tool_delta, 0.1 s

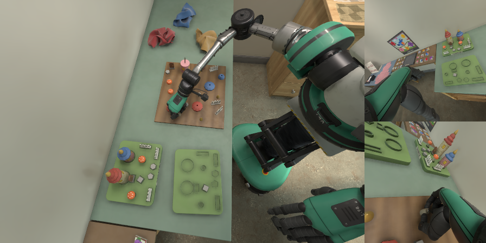R -45 782 366, 0 100 0, -71 0 -70, 4, tips 18 32 106, 18 59 108, 6 43 72, -10 40 64, -21 39 58. L 247 436 -27, 0 100 0, 92 0 39, 96, tips 15 12 123, 21 -106 124, 4 -106 125, -13 -107 122, -28 -104 102. Base. Camera 797, -3 92 39, 100 3 0

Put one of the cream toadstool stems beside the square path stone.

R500500498500500500496t501507497i502492496m500500497r500500497l501500497 L500500500 B500500500
